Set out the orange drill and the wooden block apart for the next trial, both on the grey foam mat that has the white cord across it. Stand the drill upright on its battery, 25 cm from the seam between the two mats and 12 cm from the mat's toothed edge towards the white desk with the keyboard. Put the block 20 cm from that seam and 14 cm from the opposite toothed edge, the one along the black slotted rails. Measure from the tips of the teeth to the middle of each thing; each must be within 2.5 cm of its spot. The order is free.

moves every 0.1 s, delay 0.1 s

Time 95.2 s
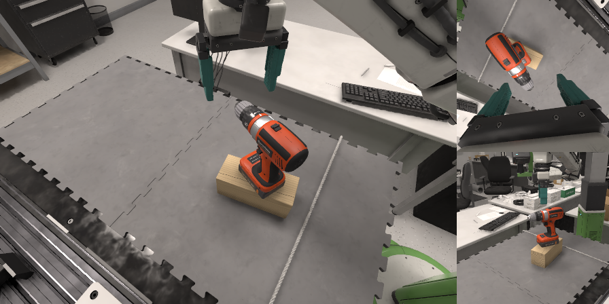C553 R512556327500600500403500477094e580532296

hold
R501500500
R503501499500498500500e503497497
R505502498500496500500e507496494
R508503496500495500500e510497491
R511506495500493500500e513498488
R515507494500490500500e517496485
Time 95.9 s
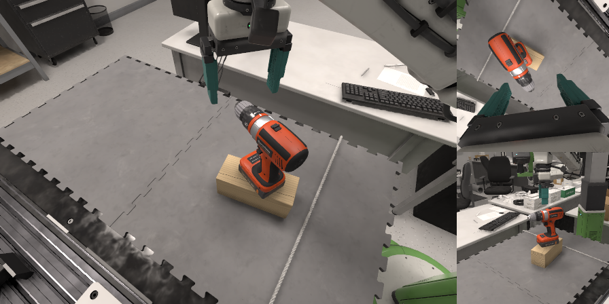C553 R514557326500600500404500472094e582531294

R517509494500489500500e519495484
R518509493500488500500e521493484
R518511493500488500500e521493485
R518512492501488500500e521492486
R516515493501489499500e519497487
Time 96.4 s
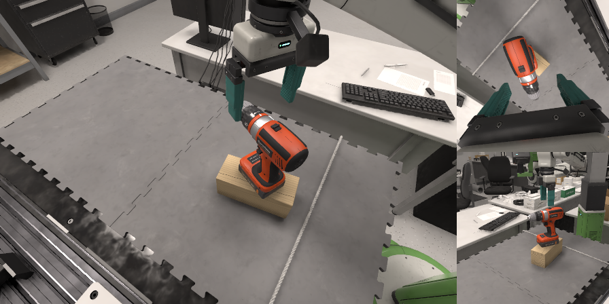C553 R522562323499600500411499453094e592528286

R512518494500492499500e513503490
R506521497500495500500
R502522499
R500522500
R499521501
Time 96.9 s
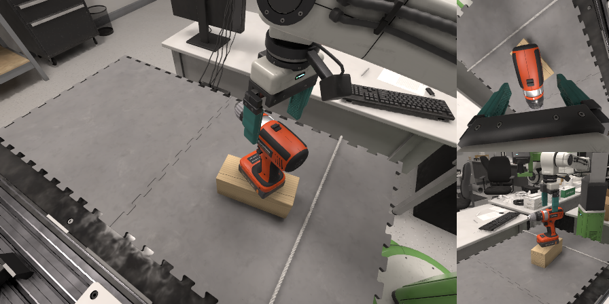C553 R527573320500600500418500442094e598531281

R500518501
R500514500
R501510500
R501506500
R500503500
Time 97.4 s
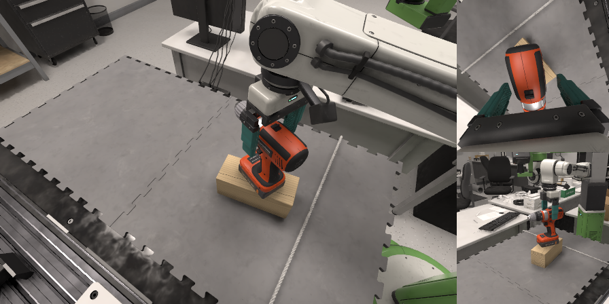C553 R527581321500600500418500443094e598536280

hold
R500500500
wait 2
R502500501500500500460
R503501502500500500460
R502501501500500500460
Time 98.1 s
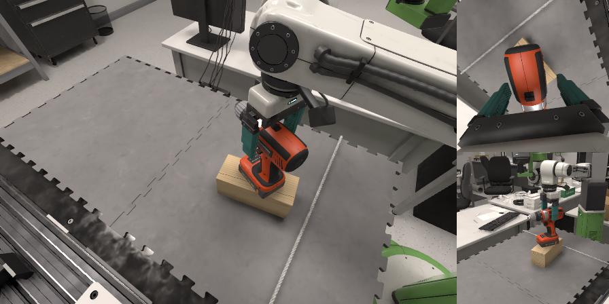C553 R527582321500600500418500443094e598536280

hold
R500499500500500500460
R500499500500500500460
R500500500500500500460
R500500500500500500460
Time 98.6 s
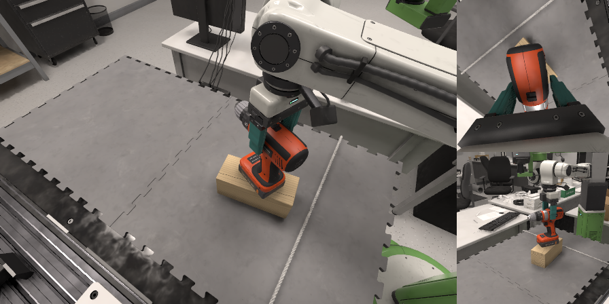C553 R528582321500600500418500443059e598536279

R500500500500500500460
R500500500500500500490
R500500500500500500490e501496500
R500500500500500500490
hold
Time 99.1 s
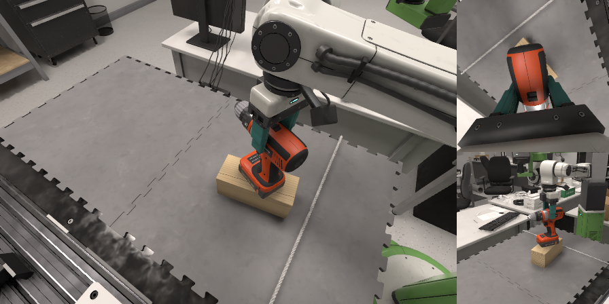C553 R528582321500600500418500443056e598535279

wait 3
R500499500
R500498500
R500495500
R501492500
R501488500
R501486500
R500486499
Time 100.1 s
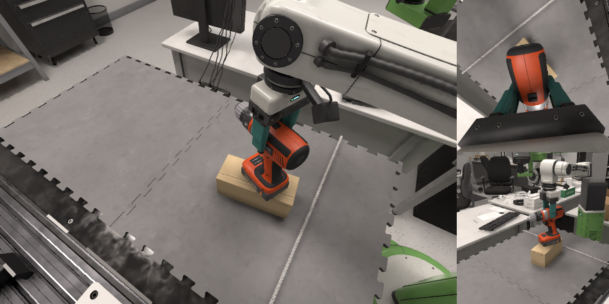C553 R528580321500600500418500443057e598534279

R500484499
R500485500
R501488501500500499500
R501492500
R500494500
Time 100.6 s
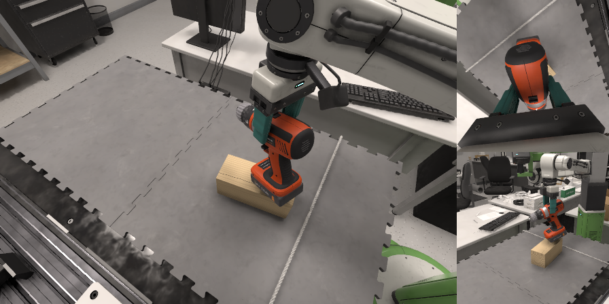C553 R528574321501600501418501443056e598532280

R500495500
hold
hold
hold
R501498501
R501498502
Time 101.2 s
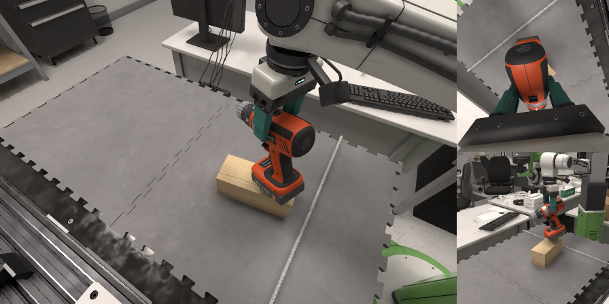C553 R528573321500600501418501443056e598531280

R502497504
R502497505
R503497507
R503497509
R503496511e497496503
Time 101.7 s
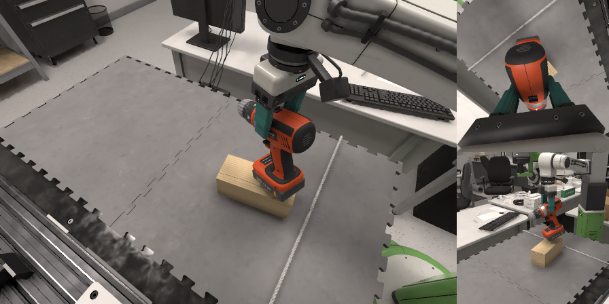C553 R529573324500600501418501443056e597531281

R503496512e498494503
R504495515e496495504
R505495517499500500500e496495504
R506495519e494497505
R506496520e494497505
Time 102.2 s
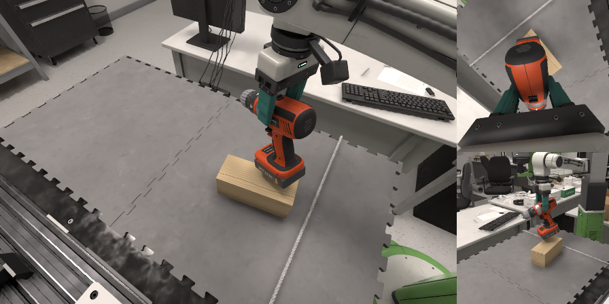C553 R531572331500600500418500442056e596530282

R506495522e493496506
R506495523e492496507
R506495524e491496508
R506495524e491494509
R506495524e491494509
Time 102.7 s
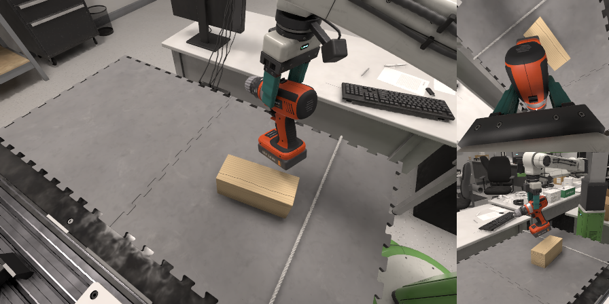C553 R534571345500600500418500442056e591528286

R506496523e491495509
R506496524e490495510
R506495524e490496510
R507495524e490495511
R507495524e490495511
